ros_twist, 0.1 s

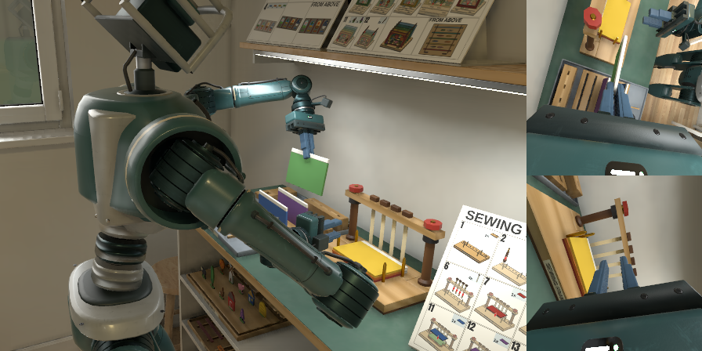R 470 10 134, 94 35 -4, 4 1 100, 22. L 531 279 246, -9 -52 -85, -96 -16 21, 5. Base. Camera -128 -950 615, 37 88 -30, 92 -38 2

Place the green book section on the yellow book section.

right_twist: {linear: {x: -0.064, y: 0.013, z: 0.114}, angular: {x: 0.17, y: -0.92, z: 0.48}}
right_gripper: {position: 0.022}
left_twist: {linear: {x: -0.039, y: -0.208, z: 0.047}, angular: {x: -0.46, y: 0.78, z: 0.38}}
left_gripper: {position: 0.000}
cmd_vel: {linear: {x: 0.000, y: 0.000}, angular: {z: 0.00}}
